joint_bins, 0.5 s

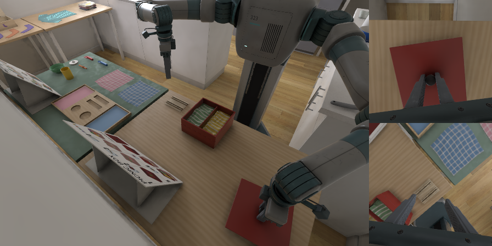R joints 83 67 -72 132 -84 100 -64, 436 -336 216, -1 0 -100, -78 -63 0, 81. L joints 78 36 -84 66 -98 85 -51, 739 327 61, 0 0 -100, 99 16 0, 27. Torso joints 673. Base. Camera 1027 232 722, -52 -42 -75, -60 80 -3

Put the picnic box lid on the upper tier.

128 128 128 128 128 128 128 162 138 130 131 158 133 144 153 42 128 128 128 128
